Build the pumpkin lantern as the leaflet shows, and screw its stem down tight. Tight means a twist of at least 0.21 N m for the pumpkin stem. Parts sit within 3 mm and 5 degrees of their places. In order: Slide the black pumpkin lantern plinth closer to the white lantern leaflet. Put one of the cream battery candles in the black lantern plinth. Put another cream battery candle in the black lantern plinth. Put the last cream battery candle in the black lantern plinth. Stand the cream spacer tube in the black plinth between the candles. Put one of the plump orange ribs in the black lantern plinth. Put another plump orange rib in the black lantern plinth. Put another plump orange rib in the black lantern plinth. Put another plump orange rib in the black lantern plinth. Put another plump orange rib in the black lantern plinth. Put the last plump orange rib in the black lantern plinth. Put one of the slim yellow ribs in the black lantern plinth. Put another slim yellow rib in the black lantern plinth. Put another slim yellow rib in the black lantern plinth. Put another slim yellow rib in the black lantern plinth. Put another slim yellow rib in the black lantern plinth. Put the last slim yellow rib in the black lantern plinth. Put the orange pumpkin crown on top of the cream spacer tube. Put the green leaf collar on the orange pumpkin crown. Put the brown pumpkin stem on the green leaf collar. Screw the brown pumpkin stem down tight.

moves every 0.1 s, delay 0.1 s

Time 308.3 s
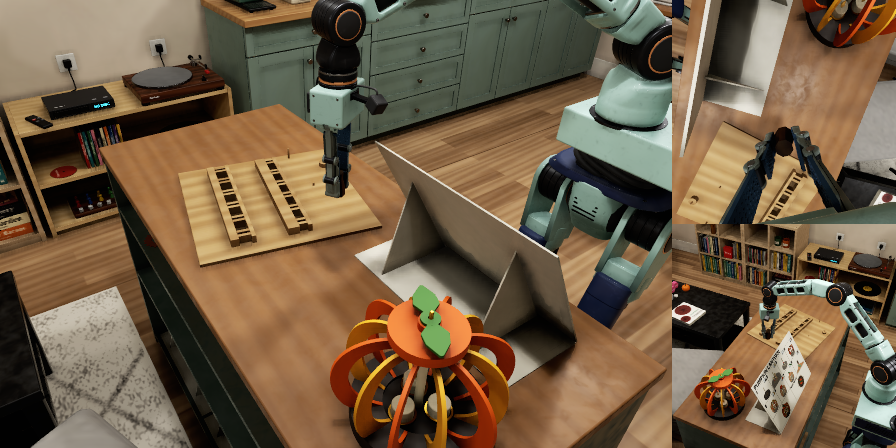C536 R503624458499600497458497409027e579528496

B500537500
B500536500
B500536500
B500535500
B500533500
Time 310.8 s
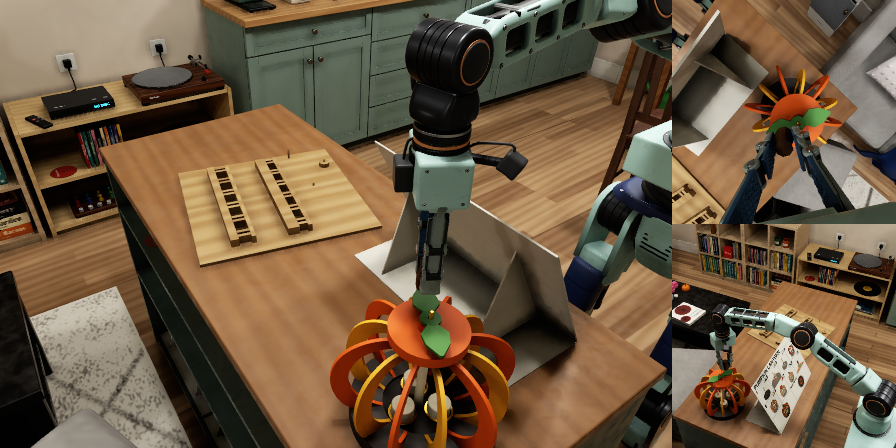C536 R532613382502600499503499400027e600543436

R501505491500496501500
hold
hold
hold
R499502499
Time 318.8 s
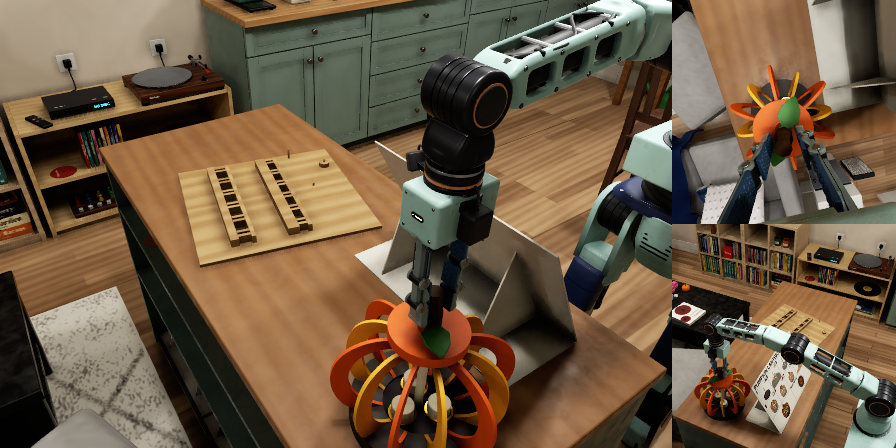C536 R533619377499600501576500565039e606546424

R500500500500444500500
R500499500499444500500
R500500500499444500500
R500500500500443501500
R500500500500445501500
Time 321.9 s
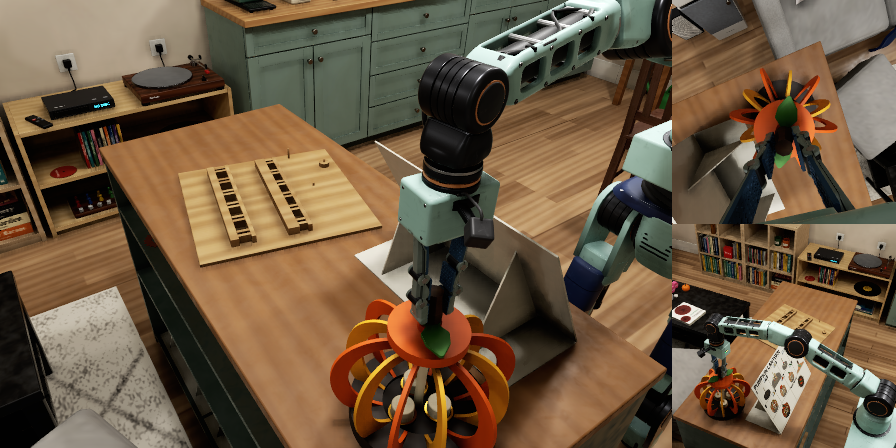C536 R532619376500600499406499465027e602546430

R500501501501558499500
R500501501501557499500
R500501501500557499500
R500501501500556499500
R500501501500558499500
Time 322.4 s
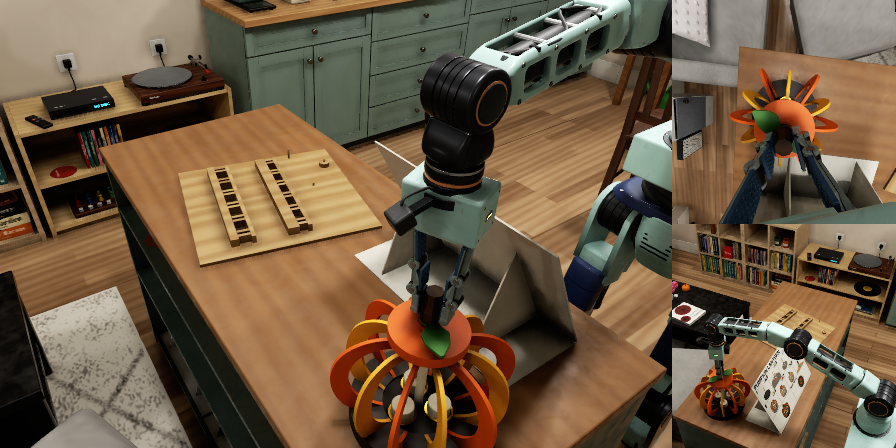C536 R533619376499600500424500565027e604545429

R500501501500557499500
R500501501500558499500
R500501501500557499500
R500501501500558499500
R500501501500557499500
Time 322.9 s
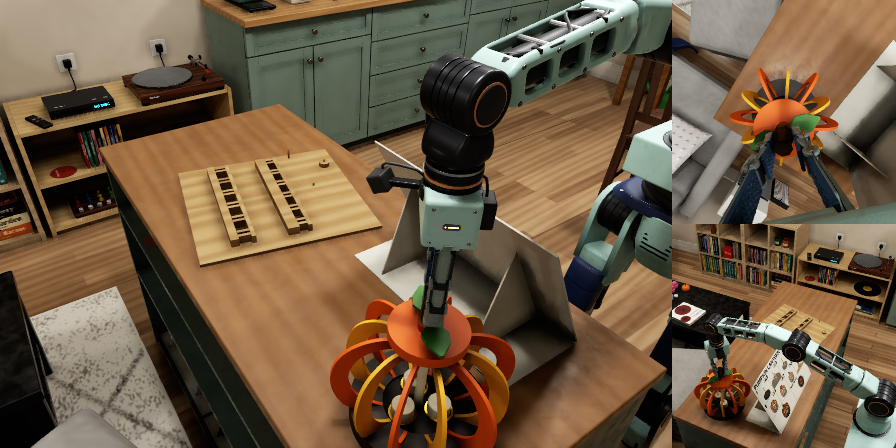C536 R533619376499600500520500598027e605545426

R500501501501557499500
R500501501501556499500
R500501501501557499500
R500501501501558499500
R500501501501557499500
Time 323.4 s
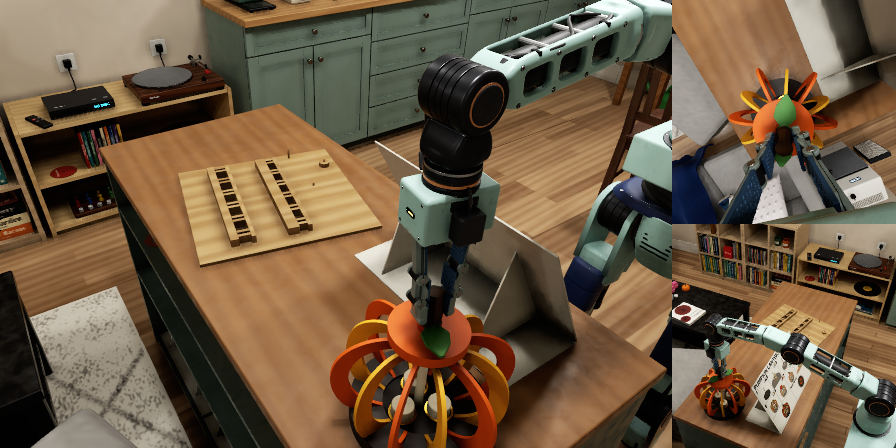C536 R532619376500600500596500529027e606546424

R500501501501557499500
R500501501501555499500
R500501501500539499500
R500501501500523499500
R501501501500516499500
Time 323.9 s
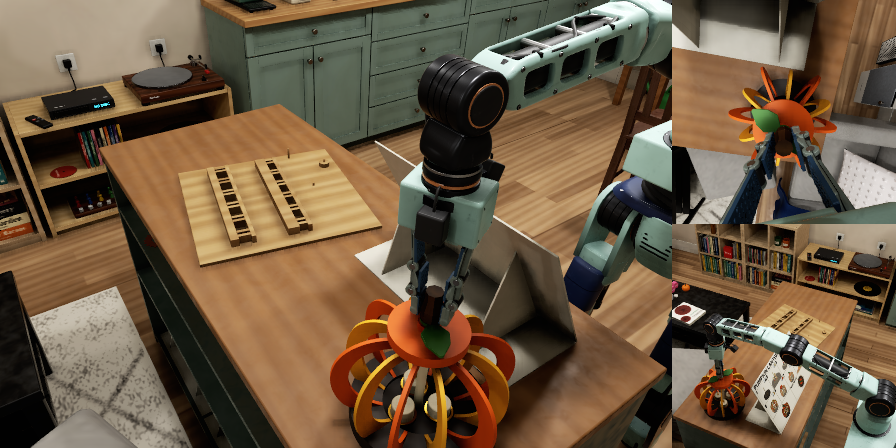C536 R532620376500600500583500444027e607547422

R501501501500514499500
R501501501500514499500
R501501501500514499500
R501502502500514499500
R501502501500513499500e504504493
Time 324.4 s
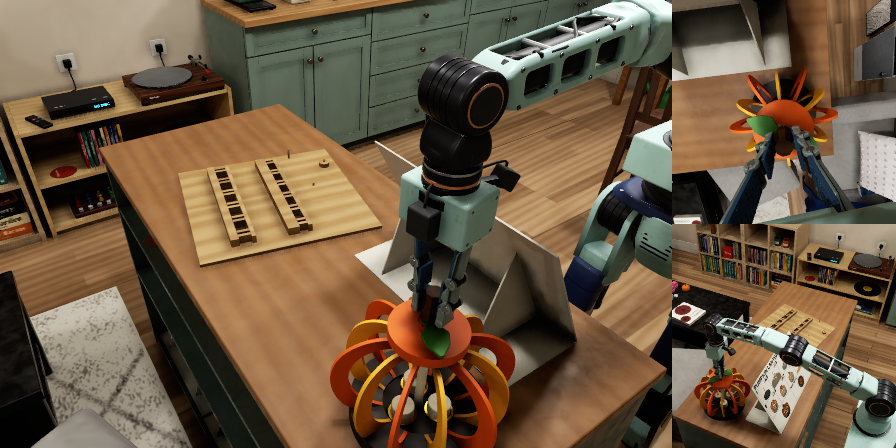C536 R532620376500600500564500423027e607547422

R501501501500508499500
hold
hold
R501501501500499500515
R501501501500499500511
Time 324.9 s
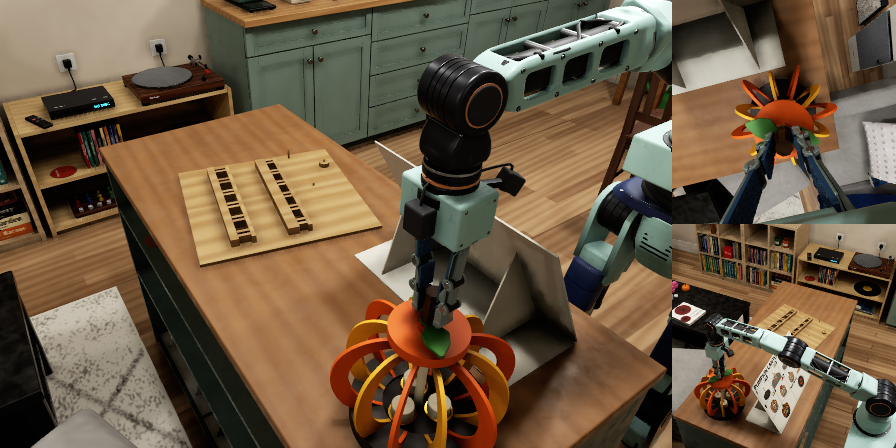C536 R532619376500600500556500417027e609547420

hold
hold
R500500499500496500500
R500500500500477500500
R500500500500456500500
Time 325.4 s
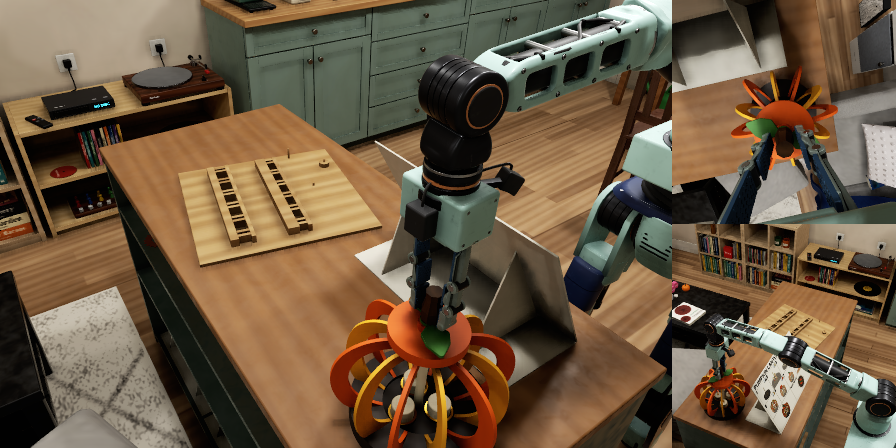C536 R533620377500600500562500421039e609547420

R500500500500445500500
R500500500500444500500
R500500500499444500500
R500500500499444501500
R500499500500443501500
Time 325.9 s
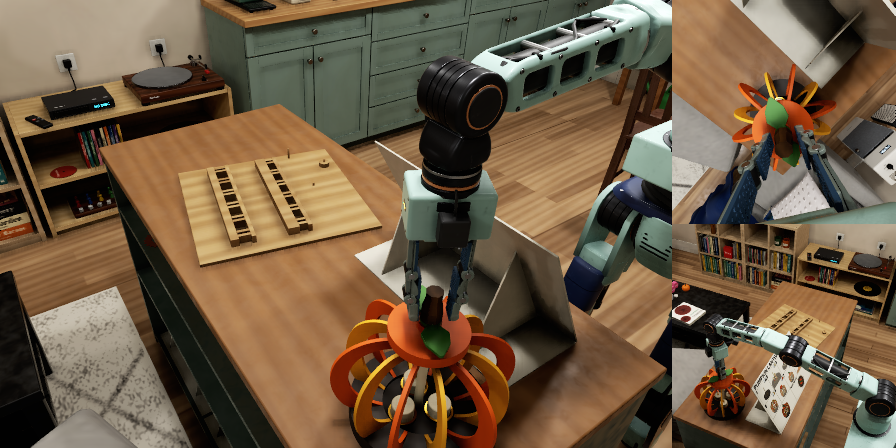C536 R532620377500600500599500511039e607547422

R500500500500444500500
R499500500500443500500
R500501501500443500500
R501500500499444500500
R500500500499444500500
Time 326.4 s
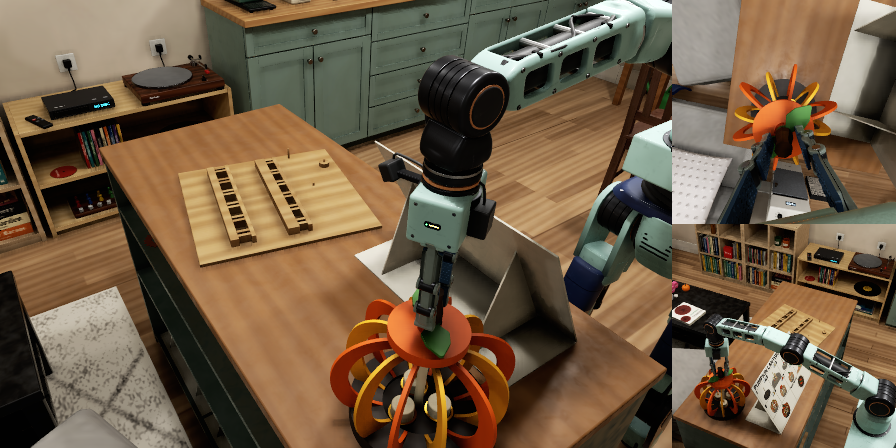C536 R533620377500600501539500592039e607546423

R500499500500444501500
R500499500500444501500
R500500500500444500500
R500501500500443500500
R500500500499443500500
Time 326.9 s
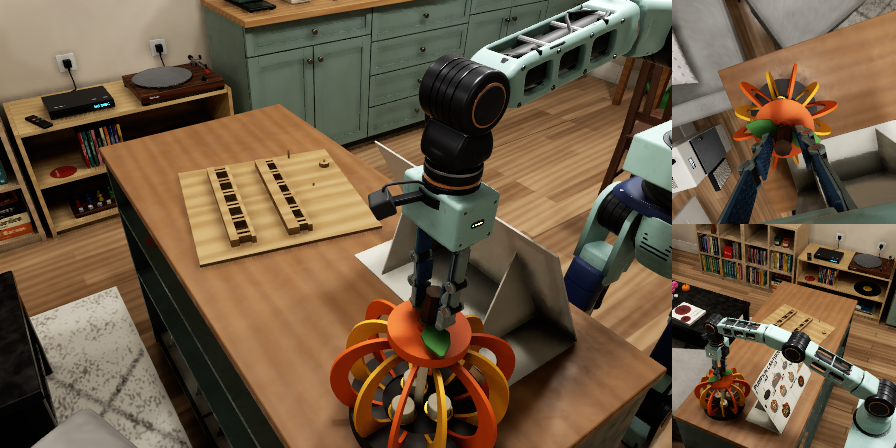C536 R532620377500600500439500580038e606545425

R500499500499443501500
R500500501500445501500
R500500500500444500500
R500500499500444500500
R500501500500444501500
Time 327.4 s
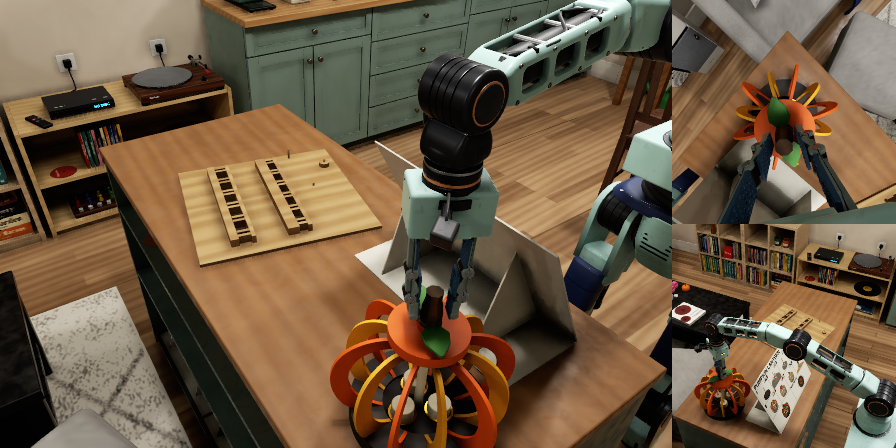C536 R533620377500600500401500486038e604545428

R500500500500443501500
R500499500500443500500
R500500500500443500500
R500500500499448500461
R500500500499467500500
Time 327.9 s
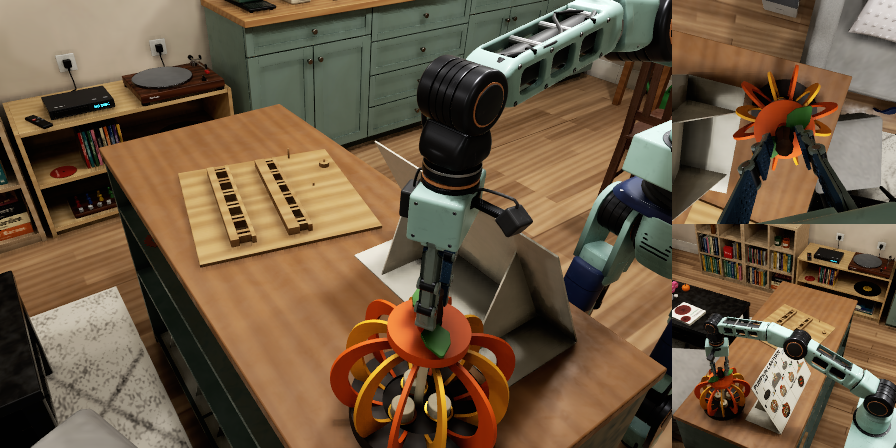C536 R533620376500600500463500407039e603546429

R500500500500488500500
hold
hold
hold
hold
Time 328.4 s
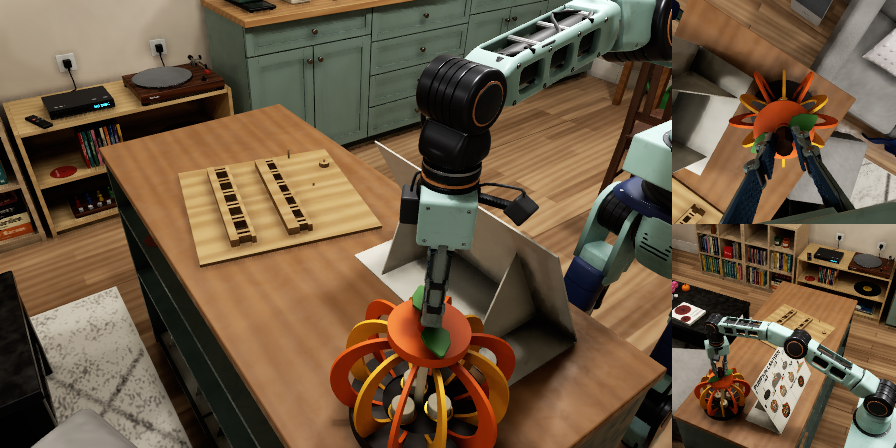C536 R532620376500600500482500402027e602547430

hold
R500501501500524500500
R500501501501548500500
R500501501501557499500
R500501501500557499500
R500501501501558499500
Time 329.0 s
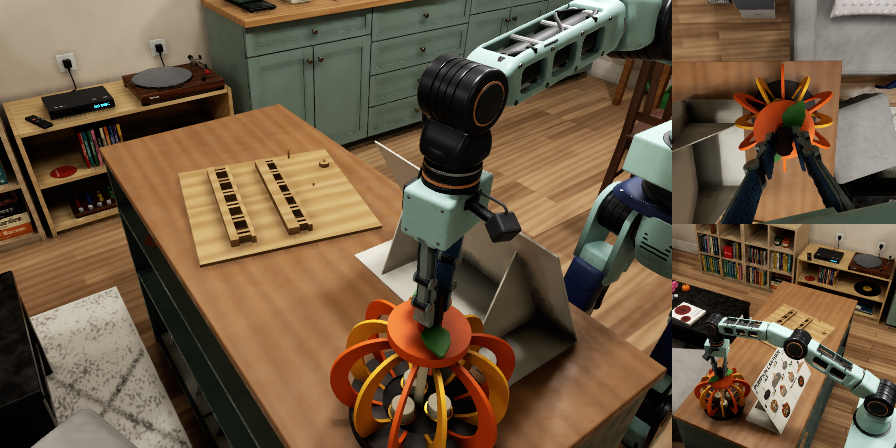C536 R532620376500600499425499433027e603546429

R500501501501556499500
R500501501501557499500
R500501501501556499500
R500501501501558499500
R500501501500557499500
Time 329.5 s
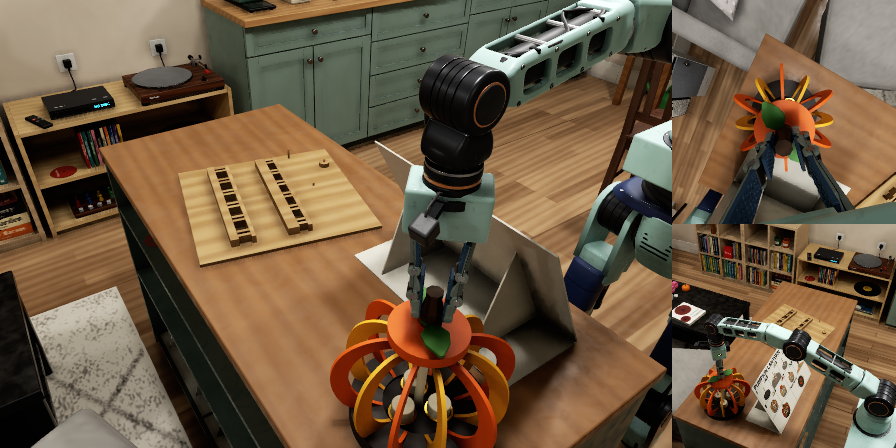C536 R532620376499600500405500532027e605545427

R500501501500558499500
R500501501500557499500
R500501501500557499500
R500501501500557499500
R500501501501557499500
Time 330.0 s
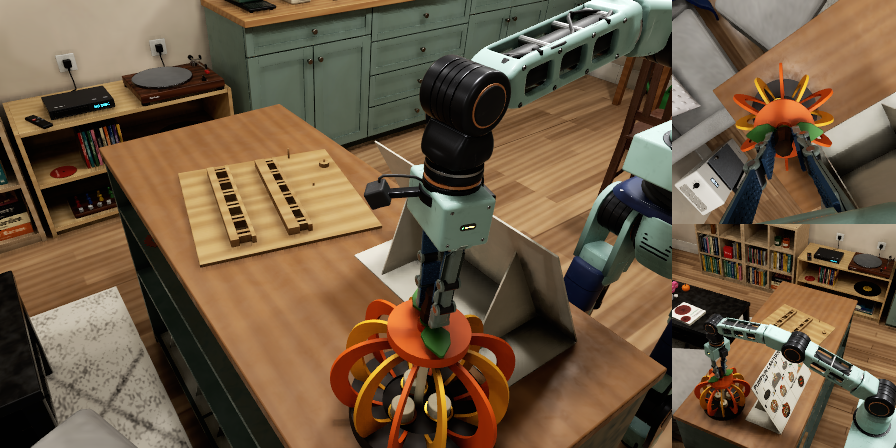C536 R532620376499600500483500599027e606545425

R500501501501557499500
R500501501501557500500
R500501501501557500500
R500501501501557499500
R500501501501557499500
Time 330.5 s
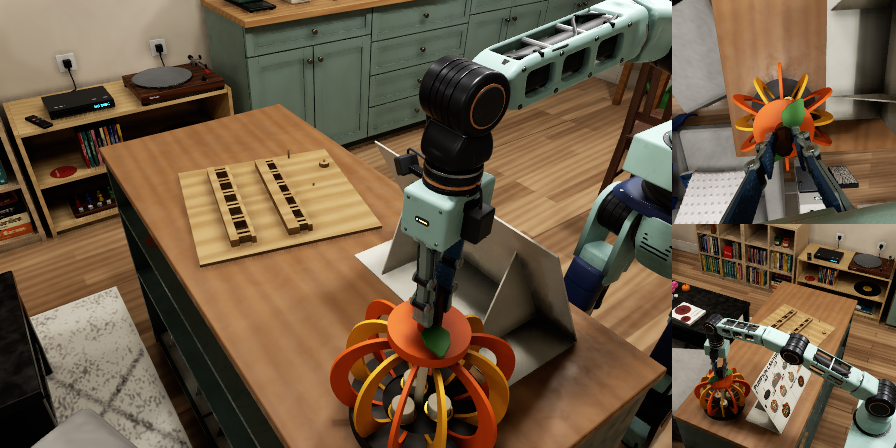C536 R532620376500600500578500563027e607546423

R500501501501557499500
R500501501501557499500
R500501501501557499500
R500501501500555499500
R500501501500543499500
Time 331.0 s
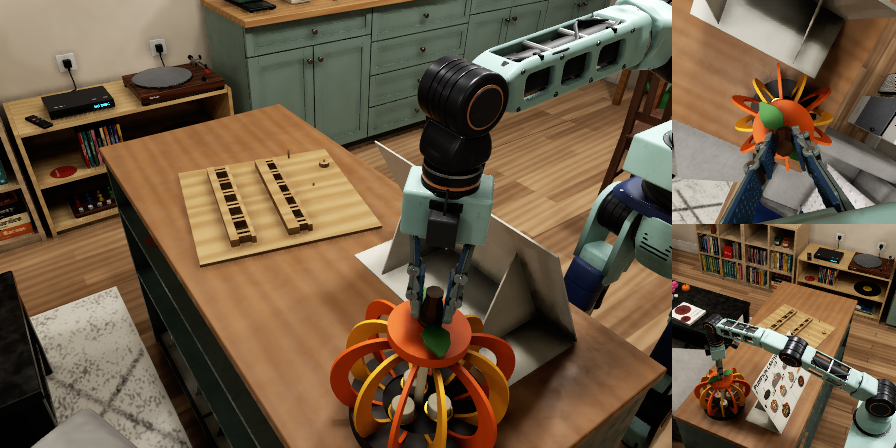C536 R532620376500600500593500463027e608547421

R500501501500529499500
R501501501500523499500
R501501501500521500500
R501502501500521499500e505505492
R500501501500514499500
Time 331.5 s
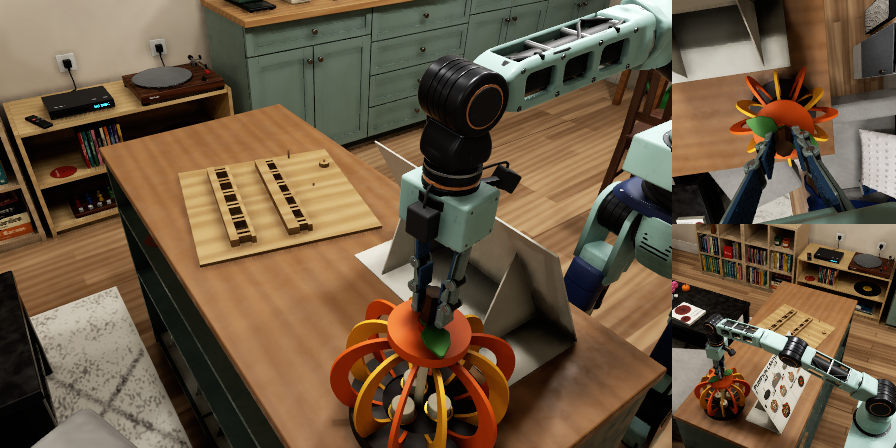C536 R532620376500600499561500421027e609547420

R500501501501505500500
hold
hold
R500501501500500500515
R500501501500500500511
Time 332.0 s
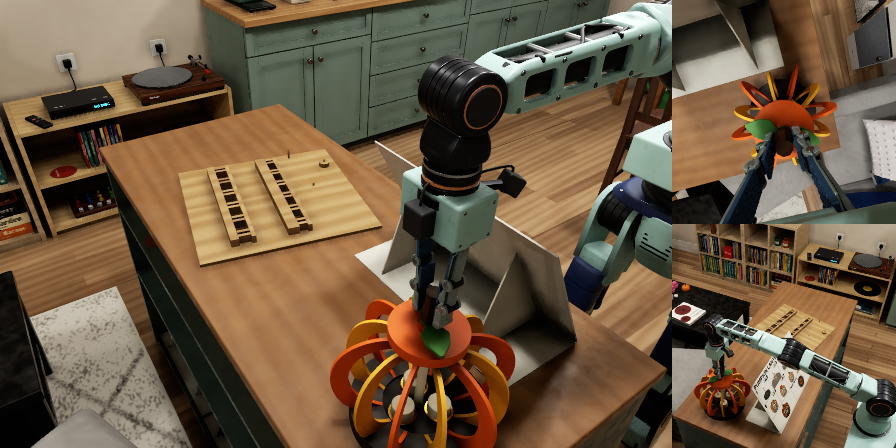C536 R532620376500600500554500416028e610548419

hold
hold
R501500499500491500500
R501500499500469500500
R500500500500451500500
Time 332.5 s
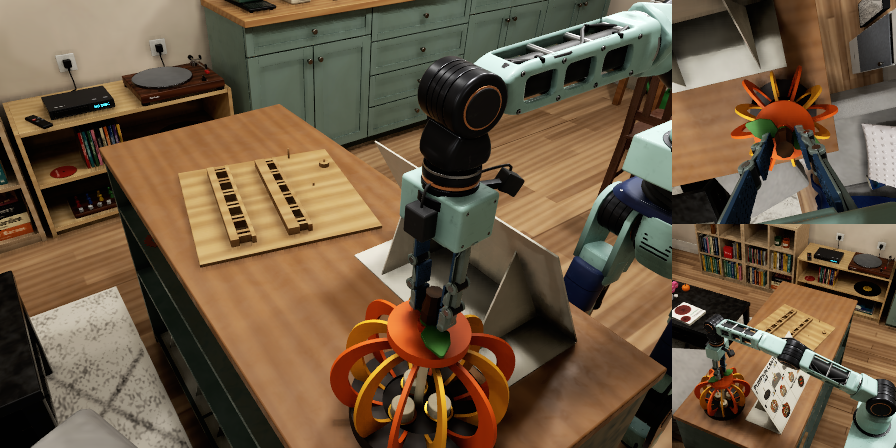C536 R533620377500600500563500422038e610548419

R500500501500444500500
R500500501500444501500
R500500499499444501500
R500499499499444500500
R499500500500443500500
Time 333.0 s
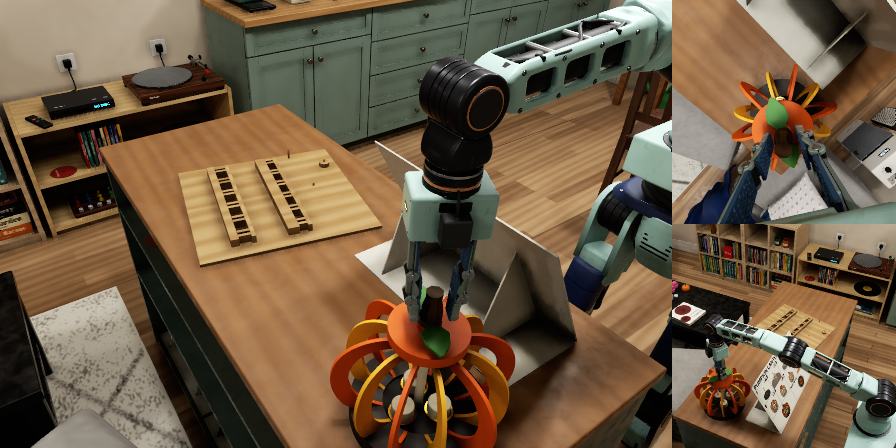C536 R533620376500600500599500514038e609547420

R500500501500443501500
R501500500500444501500
R501499500500444500500
R500500500500444500500
R499501500500444500500e500499502
